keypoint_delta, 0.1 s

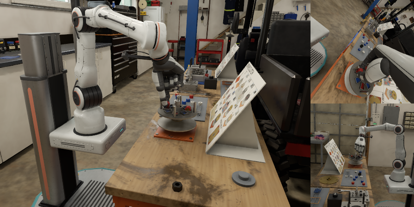R 47 295 872, 13 99 -4, 30 0 95, 2, tips 21 51 177, 22 84 178, 10 64 89, -15 61 79, -31 59 72. Base. Camera 419, 0 33 94, 100 -1 0

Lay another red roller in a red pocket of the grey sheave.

R499502500502501504499501495t501514496i502487496m500500500r500500499l501500500 B500500500
